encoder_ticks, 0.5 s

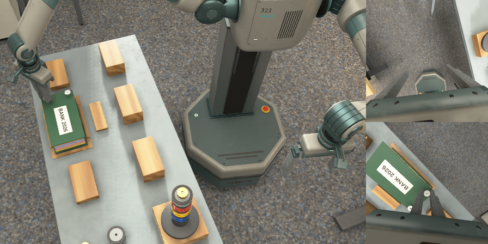R joints 2 122 -71 84 154 -42 160, 191 -844 881, 0 0 -100, -64 -77 0, 20. L joints 85 6 -62 79 79 -115 70, 639 -26 1026, 0 0 -100, 0 -100 0, 128. Torso joints 654. Base. Camera 1058 -482 1986, -54 10 -84, 12 99 4
2069,3437,1236,3009,3796,1569,3866,20,3016,2111,1338,2945,2947,735,2840,128,654,0,0,2048

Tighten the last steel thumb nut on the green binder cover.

2054,3437,1239,3006,3812,1570,3913,0,3016,2111,1338,2944,2947,735,2840,128,654,0,0,2048
